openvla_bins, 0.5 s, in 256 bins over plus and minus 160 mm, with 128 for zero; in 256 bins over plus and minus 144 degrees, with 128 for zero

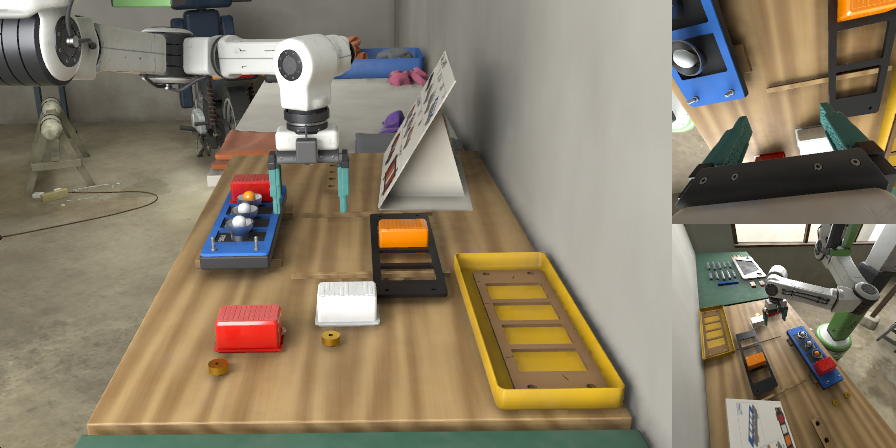R -41 -32 1243, 3 94 35, 100 -2 -3, 94. Base. Camera 533, -3 -94 -35

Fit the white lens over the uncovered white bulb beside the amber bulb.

162 171 56 128 128 128 255 128 128 128
